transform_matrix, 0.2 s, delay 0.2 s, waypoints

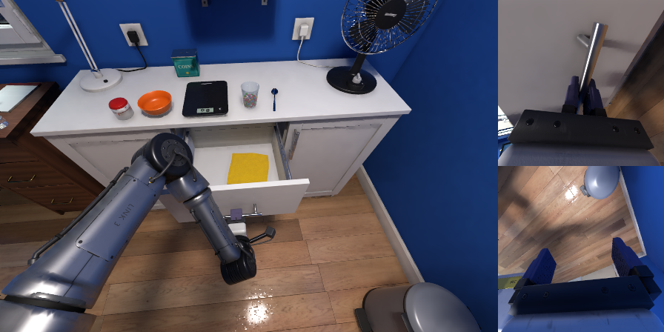R 366 -503 1060, 0 0 -100, 0 -100 0, 94. L 441 149 658, 85 41 -34, -30 -15 -94, 12. Base. Head 20 54. Camera 229 26 1275, 55 20 -81, 35 -94 0
right matrix: 1.000 0.001 0.001 0.366 0.001 -1.000 -0.001 -0.503 0.001 0.001 -1.000 1.060; gripper: 0.094
left matrix: 0.431 -0.303 0.850 0.441 -0.903 -0.146 0.405 0.149 0.001 -0.942 -0.337 0.658; gripper: 0.012
base: 0.000 0.000 0.000
head: 0.355 0.951

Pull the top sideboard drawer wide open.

right matrix: 1.000 0.001 0.000 0.365 0.001 -1.000 -0.001 -0.504 0.000 0.001 -1.000 1.061
left matrix: 0.430 -0.308 0.849 0.425 -0.903 -0.149 0.403 0.140 0.002 -0.940 -0.342 0.658; gripper: 0.000
